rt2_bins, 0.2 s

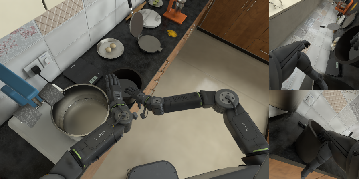R 559 163 87, 26 17 -95, 80 51 31, 81, tips 13 -26 94, 17 101 97, 3 103 97, -11 104 94, -23 94 81. L 543 285 257, 57 31 -76, -82 21 -53, 81, tips 13 31 89, 17 -110 90, 3 -110 91, -10 -111 88, -26 -105 70. Camera 200 321 906, 45 -20 -87, -21 -97 11

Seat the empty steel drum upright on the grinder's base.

0 128 128 128 128 128 128 0 128 131 130 128 125 130 128 126 130 128 126 130 128 126 130 128 140 128 128 128 128 0 128 128 128 128 128 128 128 128 128 128 128 128 128 128 128
